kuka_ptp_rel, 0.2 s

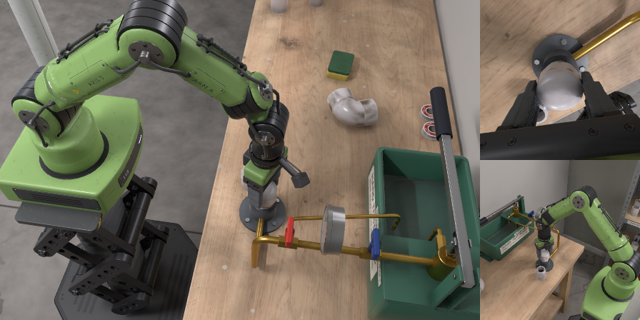R joints 7 44 11 100 9 36 -160, 449 -10 97, 0 0 -100, -42 -91 0, 58. Torso joints 304. Camera 480 -538 914, -9 59 -80, 99 15 0

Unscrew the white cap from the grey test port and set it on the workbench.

PTP_REL {A1 -0.02, A2 0.15, A3 0.00, A4 -0.25, A5 0.05, A6 0.14, A7 -0.05}
GRIP(70.5)
